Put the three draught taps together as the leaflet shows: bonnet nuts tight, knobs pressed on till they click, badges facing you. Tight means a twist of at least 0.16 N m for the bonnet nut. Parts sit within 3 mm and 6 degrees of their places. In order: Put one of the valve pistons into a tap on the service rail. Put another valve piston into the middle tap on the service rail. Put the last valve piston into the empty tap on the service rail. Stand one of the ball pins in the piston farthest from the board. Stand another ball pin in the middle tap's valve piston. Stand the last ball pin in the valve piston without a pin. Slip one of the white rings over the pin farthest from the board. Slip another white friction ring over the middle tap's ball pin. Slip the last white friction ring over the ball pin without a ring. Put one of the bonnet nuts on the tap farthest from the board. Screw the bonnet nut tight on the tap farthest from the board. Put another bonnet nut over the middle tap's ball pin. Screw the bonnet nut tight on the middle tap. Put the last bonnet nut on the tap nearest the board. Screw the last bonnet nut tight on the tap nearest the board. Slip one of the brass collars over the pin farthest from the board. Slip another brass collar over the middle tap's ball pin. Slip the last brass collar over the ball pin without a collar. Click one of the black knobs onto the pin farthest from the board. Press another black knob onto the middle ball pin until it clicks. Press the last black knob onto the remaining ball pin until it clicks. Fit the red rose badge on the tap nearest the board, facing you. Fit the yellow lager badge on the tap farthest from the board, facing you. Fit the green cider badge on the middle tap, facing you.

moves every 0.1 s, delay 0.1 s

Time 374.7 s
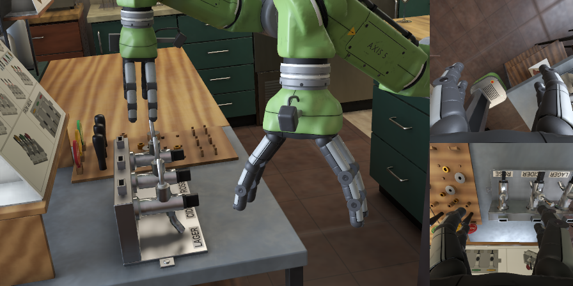C522 R460573495491600498530501405117t518435647i518567647m482568647r482433647e531540527 L522581397492598482408500539126t518574647i518426647m482426647r482574647e586554444

R506506531502464498500t500506500i500490499m500490499r500510499
R506509533502462498500t500504500i500490499m500489499r500511499
R506510532502462498500t500504500i500488500m500488500r500512500
R507511531503462498500t500505500i500488500m500487500r500513500
R507512530503461499500t500507500i500487500m500487500r500513500
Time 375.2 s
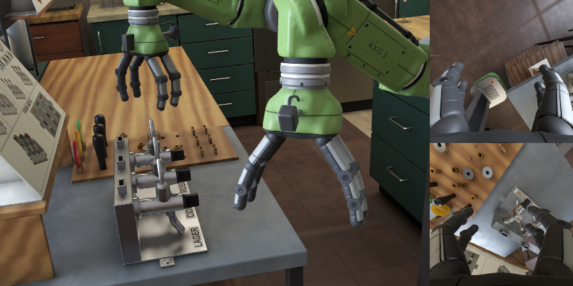C522 R462577512496600496584502446089t518445647i518550646m482550646r482450646e535540536 L522581397492598482408500539126t518574647i518426647m482426647r482574647e586554444

R506514528503460499500t500508500i500488500m500488500r500512500
R505517525503460499500t500509500i500488500m500488500r500512500
R505522522502467499500t500509500i500488500m500488500r500512500
R505526520502476499500t500509500i500488500m500488500r500512500
R504532516501486499500t500511500i500489500m500489500r500510500
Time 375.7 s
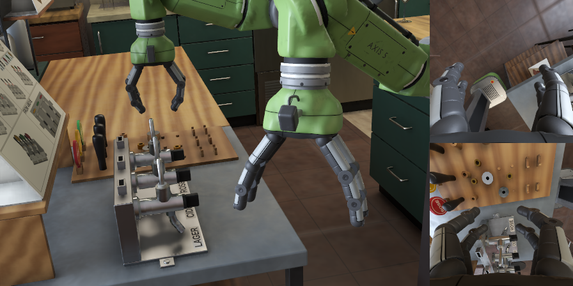C522 R465587526499600499599501512058t518458647i518532647m482531646r482469646e539542541 L522581397492598482408500539126t518574647i518426647m482426647r482574647e586554444

R503536512t500512500i500495500m500495500r500505500
R502536507t500512500i500496500m500496500r500503500
R501533503t500501500r500502500
R501524501t500503499i500491498m500491498r500509498
R502514501t500505500i500499500m500499500r500501500
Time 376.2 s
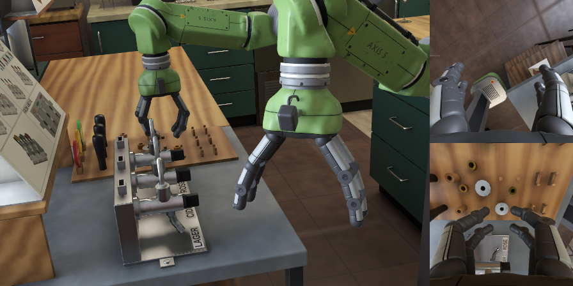C522 R465606531501600500598499521036t518471647i518523646m482522646r482477646e541550543 L522581397492598482408500539126t518574647i518426647m482426647r482574647e586554444

Rt500505499i500496499m500497499r500503499
Rt500501500i500503501m500504501r500497501
R500499500t500501500i500501500m500501500r500499500
Ri500503501m500503501r500497501
R501501500
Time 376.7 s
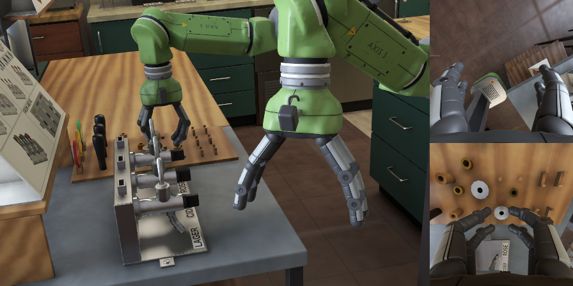C522 R465609531500600500598500520029t518476646i518521646m482521646r482479646e541550543 L522581397492598482408500539126t518574647i518426647m482426647r482574647e586554444

R501508501
R501516501
R502518501
R502515501500501501500
R501508500
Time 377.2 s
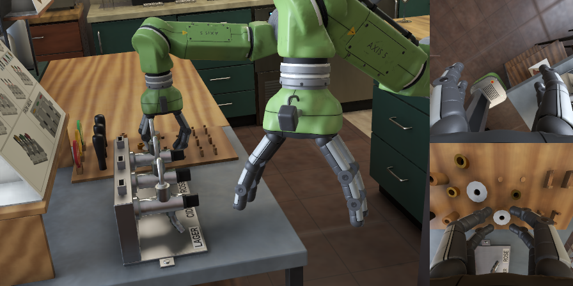C522 R465615531500600500598500520029t518477646i518522647m482522647r482478647e542553543 L522581397492598482408500539126t518574647i518426647m482426647r482574647e586554444

R501502500
hold
Rt500502500i500497500m500497500r500503500
Rt500507500i500495500m500495500r500505500
Rt500510500i500495500m500495500r500505500
Rt500504500i500495500m500495500r500505500
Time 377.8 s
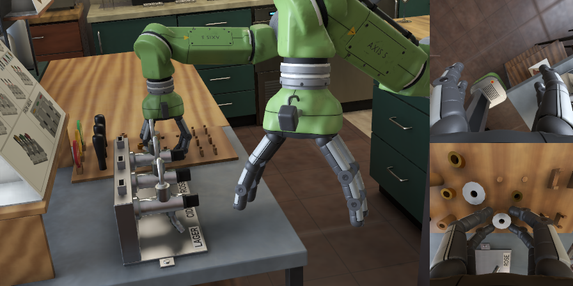C522 R465617531500600500598501519021t518482646i518519647m482519647r482481647e542553543 L522581397492598482408500539126t518574647i518426647m482426647r482574647e586554444

Rt500504500i500495500m500495500r500505500
Rt500501500i500498499m500498499r500501499
Rt500512495i500484493m500483493r500516493
Rt500522489i500470483m500469483r500530484
Rt500526485i500466478m500464477r500535478
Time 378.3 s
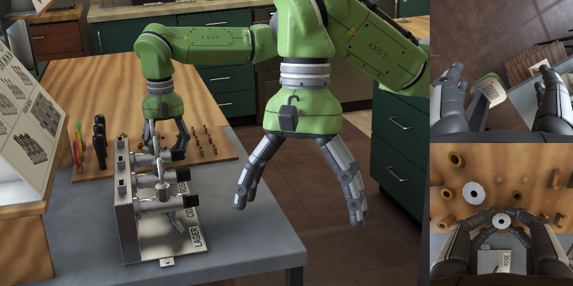C522 R465617531500600500598500519007t519488645i518511645m482512645r482489645e542553543 L522581397492598482408500539126t518574647i518426647m482426647r482574647e586554444

Rt499523487i500469481m500467480r500531481
Rt498508496i500478488m500477487r500526486
Rt498498502i500487494m500486493r500518492
Rt498494503i500492496m500491496r500513495
R501498500t498492504i500496498m500495498r500509497
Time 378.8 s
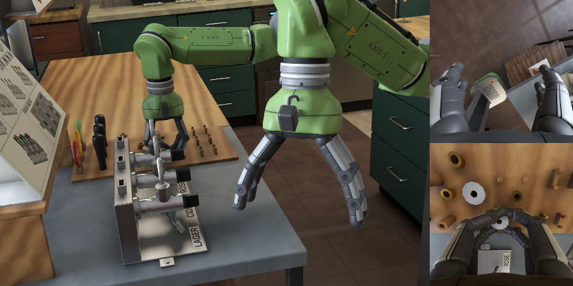C522 R465617531500600500598500519000t521501640i518508644m482508644r482487645e542553543 L522581397492598482408500539126t518574647i518426647m482426647r482574647e586554444

R501490500t498492504i500498499m500498499r500507498
R501479501t498493503i500500499m500499499r500507497
R501465501
R501454500t499498501i500498499m500496498r500508497
R502449497t499502499i500493497m500491496r500513495
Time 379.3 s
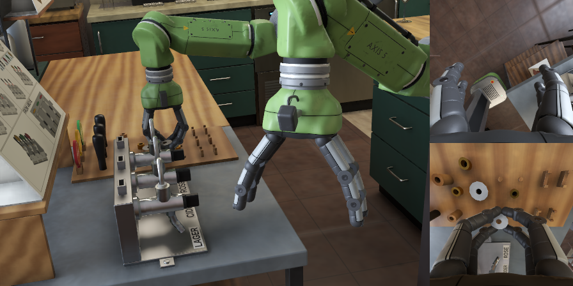C522 R465605531499600500598501519000t520493643i518508643m482510644r482486646e542549543 L522581397492598482408500539126t518574647i518426647m482426647r482574647e586554444

R501448492t498507496i500485493m500483492r500521490
R502452482501499499500t498509496i500483492m500482491r500523489
R503457470501498499500t498508496i500484492r500522489
R503467460500497499500i500485492
R503477453500497499500t498505497i500487493m500485492r500519490
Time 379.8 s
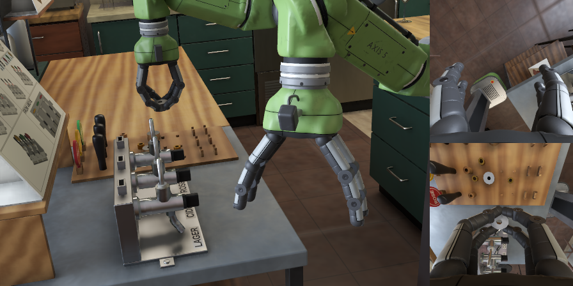C522 R466580521499600500598501521000t520496642i518507643m482509644r482487645e539537537 L522581397492598482408500539126t518574647i518426647m482426647r482574647e586554444

R504484449500497499500t498504498i500488494m500486493r500518492
R505489447499497500500t498499501i500495498m500493497r500511496
R505490447499497500500t498500500i500494497r500512495
R504490448t498502499i500492496m500490495r500514494
R504490449500498500500t498503498i500491496m500489495r500515493
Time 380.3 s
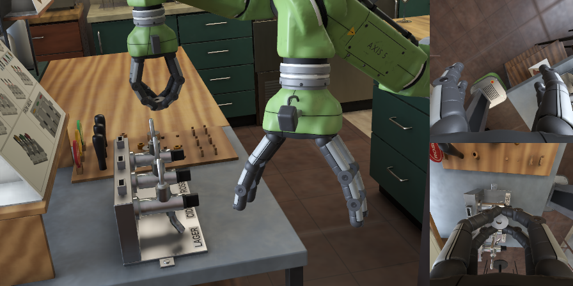C522 R469573492500600501596500527000t520494643i518507643m482509644r482487646e534531524 L522581397492598482408500539126t518574647i518426647m482426647r482574647e586554444

R504490448499497501500r500516493
R504490448499497501500t498503498i500490495m500488494e492485471
R505490449499497501500t498504498i500489495m500487494r500518492e492482470
R505490449499497501500t498505498i500487494m500485493r500519491
R504492450499497501500t498506497i500486493m500484492r500521490
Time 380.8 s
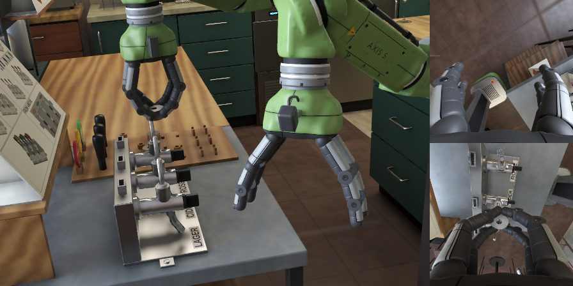C522 R471568463500600501595500532000t520495643i518507643m482509644r482487645e530522507 L522581397492598482408500539126t518574647i518426647m482426647r482574647e586554444

R503499455
R503508463499498500500i500487494m500485493r500519491
R502514479t498504498i500488494m500486493
R501515494498500501500m500487493r500518491
R500509501i500489494
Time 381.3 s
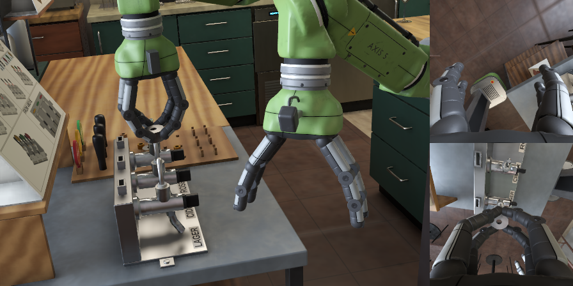C522 R473571443500600502594499535000t520495642i518507643m482509644r482487645e528518496 L522581397492598482408500539126t518574647i518426647m482426647r482574647e586554444

Rt498502499i500492496m500490495r500515494
R501499502t498500500i500495497m500493497r500512495
Ri500494497
R501500501t498501499i500493497m500491496r500513494
R502506503t498502499i500492497r500514494
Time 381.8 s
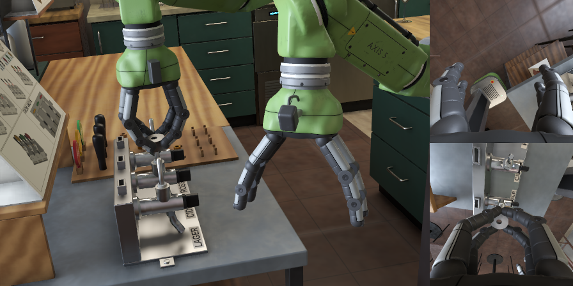C522 R472573443500600500594500535000t520494643i518507643m482509644r482487645e528519497 L522581397492598482408500539126t518574647i518426647m482426647r482574647e586554444

R504513505499500500500i500492496m500490495
R504516504t498503499i500490496m500488495r500516493
R502515503
R501512502
R501509501i500491496m500489495
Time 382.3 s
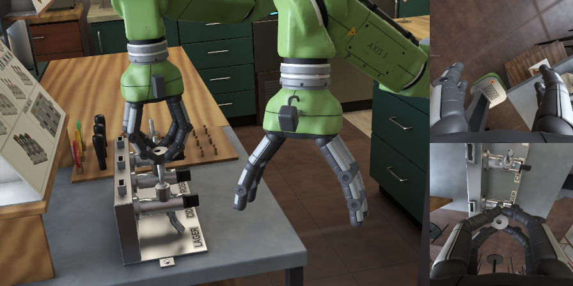C522 R473581444500600500594500535000t520495643i518507643m482509644r482487645e529524498 L522581397492598482408500539126t518574647i518426647m482426647r482574647e586554444

R501504501t498502499i500493496m500491495r500514494
Ri500493497m500491496r500513495
Rt498501500i500494497m500492496
Rr500512495
hold
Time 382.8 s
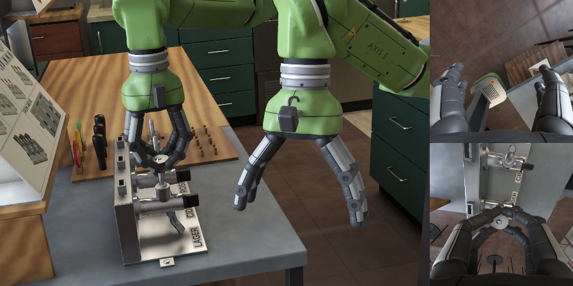C522 R473582444500600500594500535000t520494643i518507643m482509644r482486646e529524498 L522581397492598482408500539126t518574647i518426647m482426647r482574647e586554444

hold
R501505501t498500499i500496498m500494497r500511495
R501512501t498500500r500510496
R502515501m500494498
R501514502t498502499i500493497m500490496r500514494
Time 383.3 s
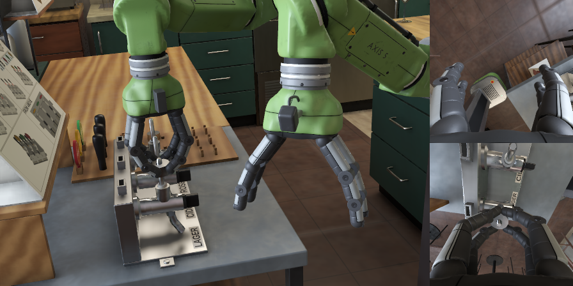C522 R473586444500600500594500535000t520494643i518507643m482510644r482486646e529526498 L522581397492598482408500539126t518574647i518426647m482426647r482574647e586554444

R501512502t498503498i500492496m500490495
R501508502500503500500t498502499i500493497m500491496r500513494
R501503501500520500500t498501500i500495498m500493497r500512495
R501501502500539500500t498501500i500493497m500491496r500513495
R501500502500547500500i500494498m500492497r500511496
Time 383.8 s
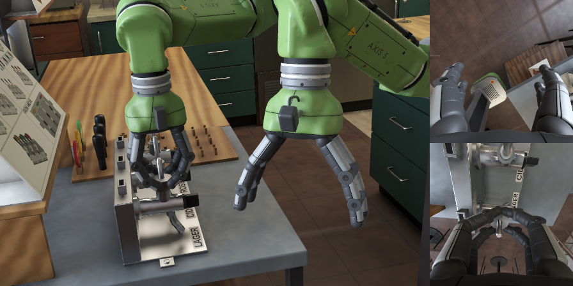C522 R473591444500600500599500514000t520494643i518507643m482510644r482487645e529527498 L522581397492598482408500539126t518574647i518426647m482426647r482574647e586554444

R501500503500549500500i500493497m500491496r500512495
R501500503500549500500t498502499r500513495
R501501503500549499500t498501499
R501500504500549499500i500494497m500492496r500511495
R502500504500549500500
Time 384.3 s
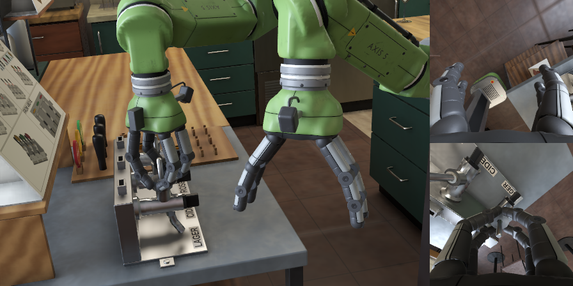C522 R473591443500600500571500430000t520494643i518507644m482510644r482487645e529528498 L522581397492598482408500539126t518574647i518426647m482426647r482574647e586554444

R502500504500549500500i500493497m500490496r500512495
R503500505500549499500t498503499i500490495m500487494r500515494
R503500505500549499500t498504498i500488494m500485493r500517492
R503500504500550499500
R504500504500550499500t498502499i500489495m500486494r500514494
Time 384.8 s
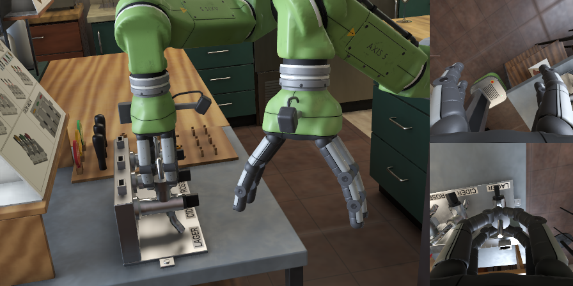C522 R472591443500600500486500401000t520496642i518508644m482511645r482489645e529529498 L522581397492598482408500539126t518574647i518426647m482426647r482574647e586554444

R504500504500549499500i500490495m500487494r500513494
R504500504500549500500t498501500i500490496m500488495r500512495
R505500504500547500500t499500500i500491496r500511495
R505500504499539499500t499496501i500496498m500493497r500507497
R504500504499530499500t499489503i500505501m500502500r500497500
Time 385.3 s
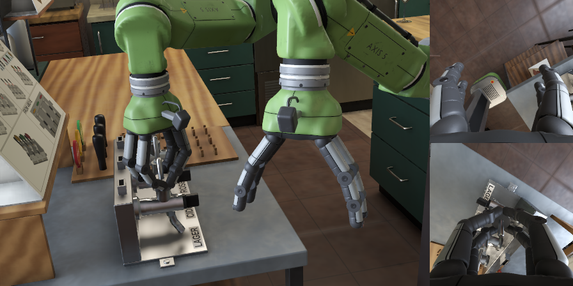C522 R472591444499600500414499449000t520496642i518509644m482512645r482489645e529530498 L522581397492598482408500539126t518574647i518426647m482426647r482574647e586554444

R505500503500526499500t499485504i500511503m500508502r500490502
R505499504500522500500t499486503i500511502m500509501r500489502
R503499504500513500500t498492502i500509502m500507501r500491502
Rt499497501i500506501r500497501
Rt499500500m500501500
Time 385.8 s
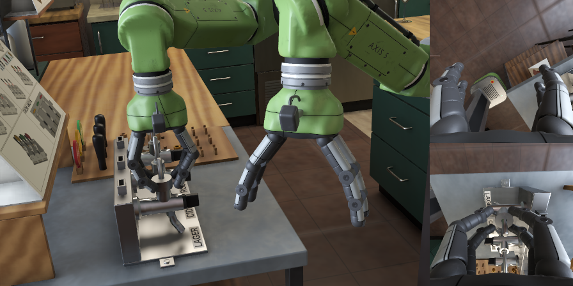C522 R473591444500600499401500485028t519478647i518522647m482522646r482479647e529531498 L522581397492598482408500539126t518574647i518426647m482426647r482574647e586554444

Rm500499500
Ri500498500
Ri500497499
R502498501500486500500
R501499501500464500500
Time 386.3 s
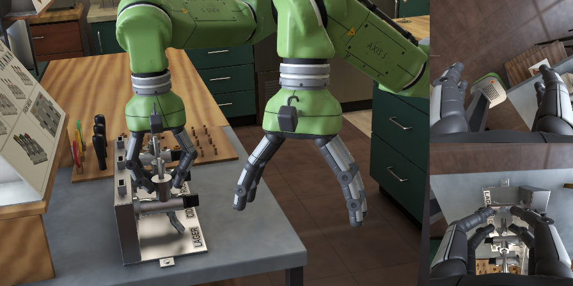C522 R473591445500600500402500482028t518479647i518522647m482521646r482479647e529531498 L522581397492598482408500539126t518574647i518426647m482426647r482574647e586554444

R501499502500450501500i500499500
R501499502500447501500
R501499501500447500500
R501498501500447500500
R501498501500447500500
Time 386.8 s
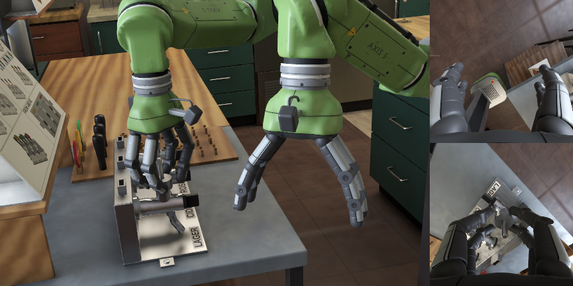C522 R473591444500600499457499410027t518479647i518521647m482521646r482479647e529530498 L522581397492598482408500539126t518574647i518426647m482426647r482574647e586554444

R501500502500446500500
R501499501500446501500
R501499502500447501500
R501499502500447500500
R501499501500447500500
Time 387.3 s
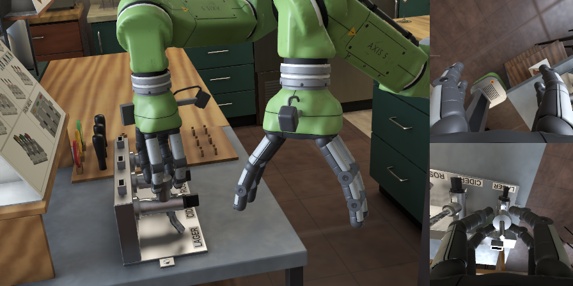C522 R473591444500600499554500416027t518479647i518521647m482521646r482479647e529529498 L522581397492598482408500539126t518574647i518426647m482426647r482574647e586554444

R501498501500447501500
R501499502500446501500
R501499501500446501500
R501500501500447500500
R501499501500447500500
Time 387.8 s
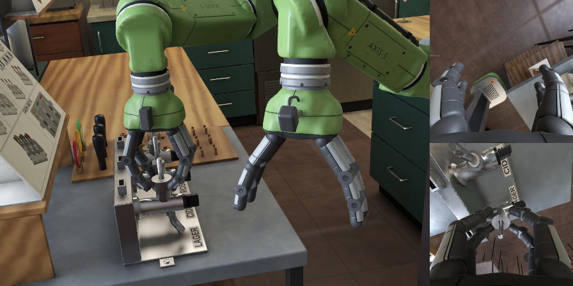C522 R473591444500600499600500503027t518479647i518521647m482521646r482479647e529527498 L522581397492598482408500539126t518574647i518426647m482426647r482574647e586554444

R501498502500447501500
R502499502500447501500
R501499501500447501500
R501499501500447501500
R501499502500447500500
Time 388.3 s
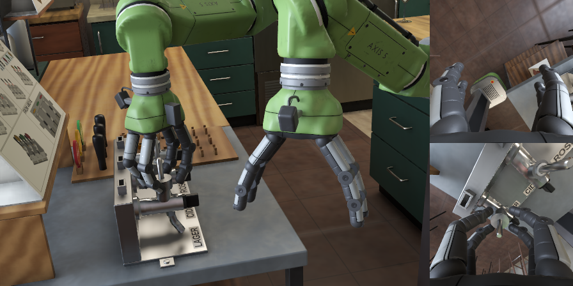C522 R473591444500600499550501586027t518479647i518521647m482521646r482479647e529525498 L522581397492598482408500539126t518574647i518426647m482426647r482574647e586554444

R501499502500446500500
R501499501500447501500
R501499501500447501500
R501499502500447500500
R501499502500447500500
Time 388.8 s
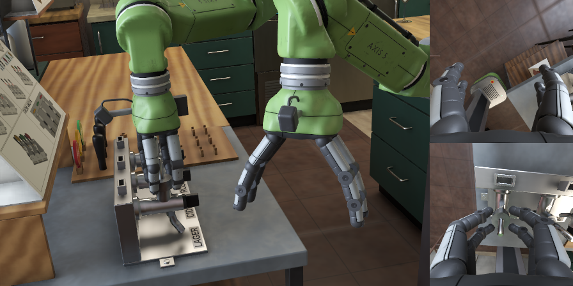C522 R473591444500600500453500588027t518479647i518521647m482521646r482479647e529521498 L522581397492598482408500539126t518574647i518426647m482426647r482574647e586554444

R501499501500446500500t500501500i500499500r500502500e499497499
R501499501500446501500t500505500i500495500m500495500r500506500
R501499501500447501500
R501499501500461500500t500505500i500495500m500495500r500506500
R501499502500483500500t500504500i500495500m500495500
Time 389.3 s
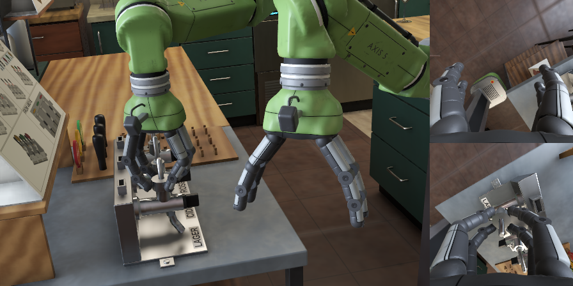C522 R472591444499600500400500509018t518483647i518517647m482517647r482484647e528519497 L522581397492598482408500539126t518574647i518426647m482426647r482574647e586554444

Rt500505499i500493498m500493498r500508497
Rt500514494i500479490m500480491r500522490
Rt500517491i500474487m500478488r500525487
Rt500512494i500479490m500487494r500514493
Rt499509496i500483493m500493497r500507497
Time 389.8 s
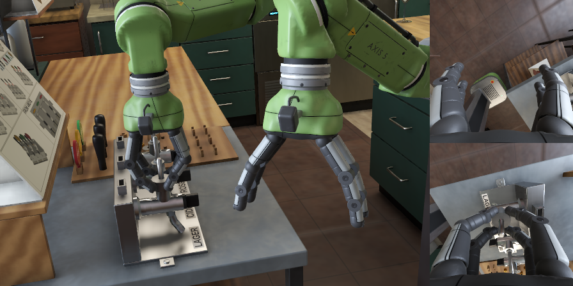C522 R472591444500600500400500501010t519488645i518514646m482507643r482494644e528519498 L522581397492598482408500539126t518574647i518426647m482426647r482574647e586554444

R502496502i500485494m500494498r500506498
Rt499508497m500495498r500505498
R502497502t499508496i500484493m500494497r500506497
Rt499509496m500493497r500507497
Ri500483492
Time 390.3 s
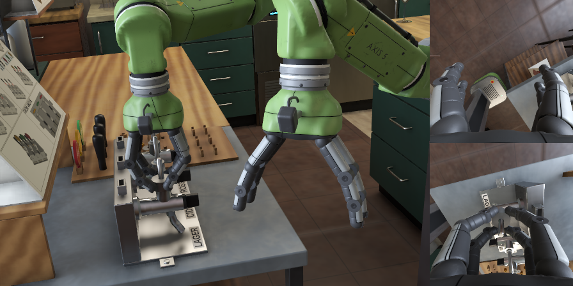C522 R472591444500600500400500501010t519488645i518514646m482508644r482493644e529519498 L522581397492598482408500539126t518574647i518426647m482426647r482574647e586554444

R502497502500505500500
R502497502500524500500
R502497502499544500500i501484493r501505498
R502497502499552500500t499508496m501494498r501505498
R502497502500553500500
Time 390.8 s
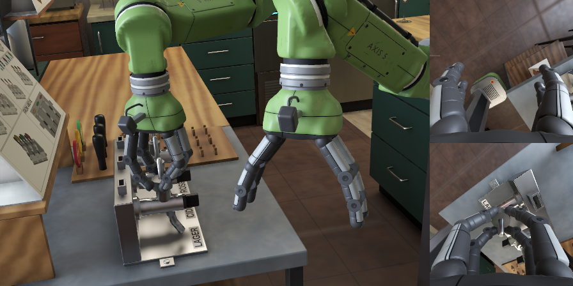C522 R472591444500600499416500554010t519488646i518514646m482508644r482493644e529522498 L522581397492598482408500539126t518574647i518426647m482426647r482574647e586554444

R502497502500553500500
R501497502499553500500
R501497501499553500500t499510495i501484492m501495497r501505497
R501497502500553500500
R501497502500553500500t499511495i501484492m501495497r501507497
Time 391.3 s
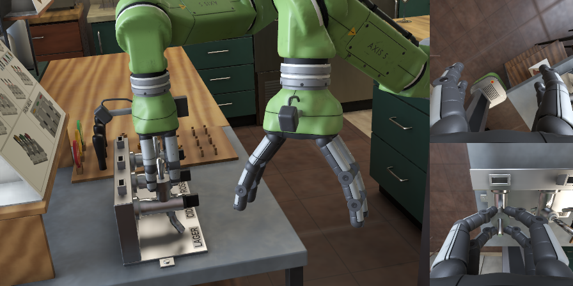C522 R473591444500600500501500600010t519487646i518512645m482507644r482492645e529525498 L522581397492598482408500539126t518574647i518426647m482426647r482574647e586554444

R500497502500553500500t499514493i501481490m501492496r501511495
R500497502500553500500t499517492i501477488m501488494r501515493
R500496502500554500500t499518491i501476487m501487493r501516492
R500496503500553500500i501475486m501487493r501516492
R500496503500553500500t498516492i501476487m501488494r501515493
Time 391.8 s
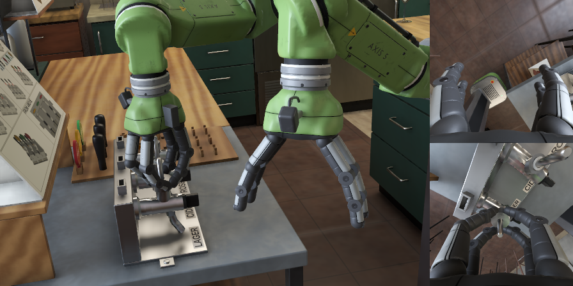C522 R473591444500600499585500552008t520488645i518512645m482506643r482493644e529527498 L522581397492598482408500539126t518574647i518426647m482426647r482574647e586554444

R500496504500553500500t498515493i501477488m501488494r501514493
R500496504500553500500i501477488m501489495r501514494
R500496504500553500500t498514493i501478488m501489495r502513493
R501496505500554500500i502478488m502490495r502513494
R501496505500554500500i502479489m502490495r502511494
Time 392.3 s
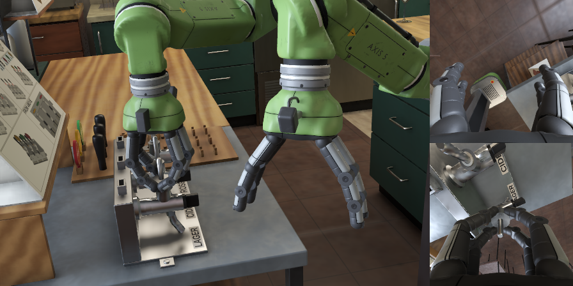C522 R472591443500600499589500455008t519488645i518512645m482507644r482493645e529530498 L522581397492598482408500539126t518574647i518426647m482426647r482574647e586554444

R502496505500553500500t498513494i502479490m502491496r502510495
R502496505500553499500i502479490m502491496r502510496
R502496505500553499500t498512494i502479490m502491496r502509496
R503496505500553499500i502480490m502491496r502508496
R503497504500553499500t498510495i502481490m502492496r502506497
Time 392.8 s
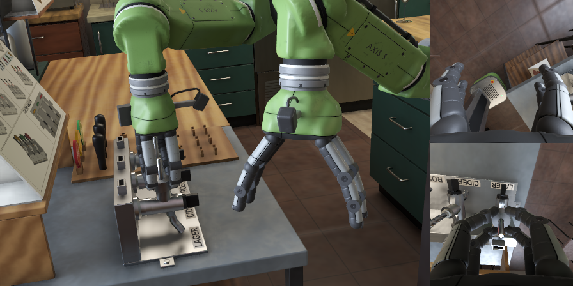C522 R472591444500600499509499400009t519489645i518514646m482508644r482494644e529531498 L522581397492598482408500539126t518574647i518426647m482426647r482574647e586554444

R503497504500553499500t498509496i502482491m502494497r502504498
R503496504500553500500i502483492m502494498r502503499
R503496503500553500500i502482492m502494497r502502499
R503496503500553499500t499506497i502487494m502495498r502501499
R503496503499553499500t500502499i500496498m500499499
